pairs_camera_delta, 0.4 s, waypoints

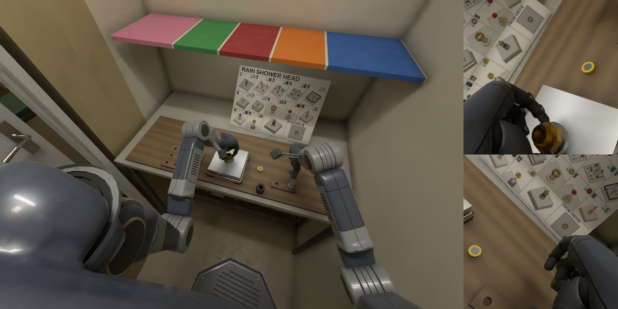R 216 43 655, 1 61 79, 14 -79 60, 32, tips 16 14 108, 16 79 109, 6 44 74, -10 40 66, -21 39 60. L -12 6 757, 0 61 80, -79 49 -37, 18, tips 7 -23 124, 22 -67 125, 7 -44 69, -10 -41 63, -22 -41 56. Camera 689, 0 -61 -79

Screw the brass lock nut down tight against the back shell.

R: position x=+0 y=+0 z=+0 grip=-1 thumb thumb_x=+0 thumb_y=+0 thumb_z=+0 index index_x=+0 index_y=+0 index_z=+0 middle middle_x=+0 middle_y=+0 middle_z=-1 ring ring_x=+0 ring_y=+0 ring_z=+0 little little_x=+0 little_y=+0 little_z=+0 | L: position x=+0 y=+0 z=+0 grip=-18 thumb thumb_x=-4 thumb_y=-16 thumb_z=-1 index index_x=+5 index_y=+15 index_z=-3 middle middle_x=+0 middle_y=+0 middle_z=+0 ring ring_x=+0 ring_y=+0 ring_z=+0 little little_x=+0 little_y=+0 little_z=+0
